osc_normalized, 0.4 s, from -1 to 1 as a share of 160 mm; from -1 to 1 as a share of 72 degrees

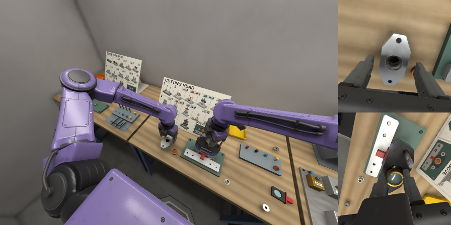R 451 -2 158, 0 0 -100, 82 57 0, 32. L 419 213 60, 0 0 -100, -5 -100 0, 76. Base. Camera 120 39 651, 59 33 -73, 49 -87 0

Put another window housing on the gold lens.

[0.006, -0.007, 0.000, 0.000, 0.000, 0.000, 0.56, 0.000, 0.000, 0.000, 0.000, 0.000, 0.000, -0.61, 0.000, 0.000, 0.000]
